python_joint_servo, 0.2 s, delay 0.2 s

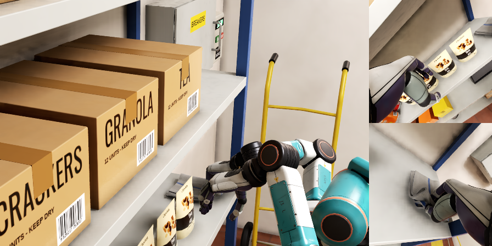R joints 87 135 -37 140 81 -93 78, 269 -515 946, 8 -18 -98, 37 -91 19, 2, tips 16 42 120, 21 60 122, 3 58 123, -13 51 119, -28 52 107. L joints 128 6 -46 89 83 -99 36, 475 -119 1127, 10 -11 -99, -64 75 -15, 49, tips 15 -16 122, 21 -79 123, 4 -80 123, -12 -80 119, -28 -81 106. Torso joints 140. Camera 1100 908 1804, -42 -84 -35, -90 44 3
right.servo_j([1.513, 2.356, -0.651, 2.447, 1.414, -1.621, 1.359])
right.gripper.move(0.002)
right.move_thumb(0.016, 0.042, 0.120)
right.move_index(0.021, 0.060, 0.122)
right.move_middle(0.003, 0.058, 0.123)
right.move_ring(-0.013, 0.051, 0.119)
right.move_little(-0.028, 0.052, 0.107)
left.servo_j([2.229, 0.113, -0.802, 1.550, 1.444, -1.735, 0.622])
left.gripper.move(0.049)
left.move_thumb(0.015, -0.016, 0.122)
left.move_index(0.021, -0.079, 0.123)
left.move_middle(0.004, -0.080, 0.123)
left.move_ring(-0.012, -0.080, 0.119)
left.move_little(-0.028, -0.081, 0.106)
torso.move(0.140)

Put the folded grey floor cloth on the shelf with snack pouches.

right.servo_j([1.509, 2.356, -0.643, 2.444, 1.421, -1.625, 1.355])
right.gripper.move(0.000)
right.move_thumb(0.015, 0.041, 0.121)
right.move_index(0.021, 0.057, 0.122)
right.move_middle(0.005, 0.059, 0.122)
right.move_ring(-0.013, 0.061, 0.120)
right.move_little(-0.028, 0.059, 0.108)
left.move_index(0.021, -0.080, 0.123)
left.move_little(-0.028, -0.082, 0.107)
